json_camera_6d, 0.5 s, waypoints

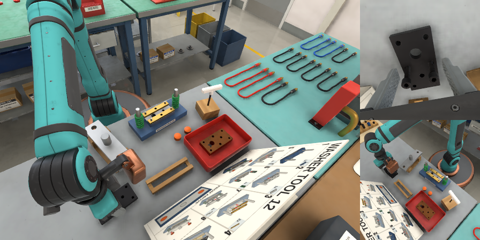R -180 217 516, 8 54 84, -64 -62 46, 68. Camera 575, 6 -63 -77
{"arm": {"position": [-0.180, 0.217, 0.516], "rotation": [-0.768, 0.568, -0.295, -0.635, -0.622, 0.457], "gripper": 0.068}}

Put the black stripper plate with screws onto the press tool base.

{"arm": {"position": [-0.181, 0.226, 0.526], "rotation": [-0.769, 0.567, -0.296, -0.635, -0.622, 0.458], "gripper": 0.068}}
